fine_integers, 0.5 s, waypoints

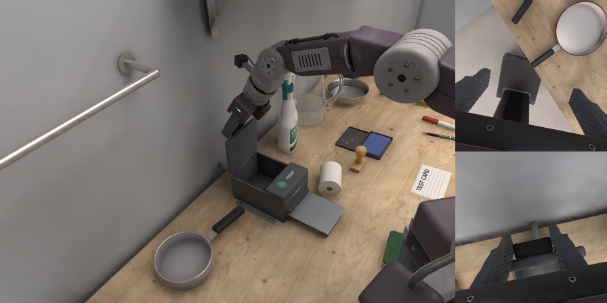R 513 -682 207, 39 -39 -83, -71 -71 0, 50. L 407 -19 420, 0 0 -100, 0 -100 0, 110. Camera 547 61 740, -1 -77 -64, -99 10 -11
51310,-68240,20713,26001,-10770,7816,4995,40721,-1942,42035,-31393,-19,14,11000

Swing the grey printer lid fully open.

51922,-68874,20593,25823,-10691,8139,4678,40705,-1933,42023,-31403,-19,-1,11000
